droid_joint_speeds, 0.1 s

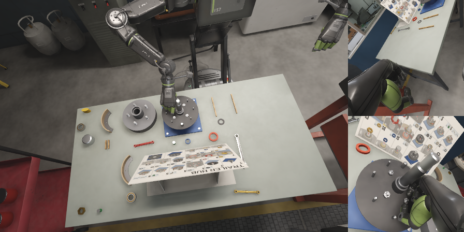R joints 94 71 -119 116 40 -53 81, 468 -336 920, 1 2 -100, 97 -23 1, 9, tips 18 30 106, 18 65 108, 6 43 74, -10 40 65, -21 39 58. L joints -38 64 50 122 94 -75 -28, 322 397 1016, 0 1 -100, -76 64 0, 8, tips 18 -31 106, 18 -63 108, 7 -43 74, -10 -40 66, -22 -39 60. Torso joints 474. Base. Camera 893 -296 1761, -41 -5 -91, 13 99 -11

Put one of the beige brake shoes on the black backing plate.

[0.01, -0.01, 0.00, -0.02, 0.08, 0.02, -0.07, 0.90, 0.000, 0.000, 0.000, 0.000, 0.000, 0.000, 0.000, 0.000, 0.000, 0.000, 0.000, 0.000, -0.002, 0.000, 0.011, 0.00, 0.00, 0.00, 0.01, 0.00, 0.00, 0.00, 0.92, 0.000, 0.000, 0.000, 0.000, 0.000, 0.000, 0.000, 0.000, 0.000, 0.000, 0.000, 0.000, 0.000, 0.000, 0.000, 0.000, 0.000, 0.000, 0.00]
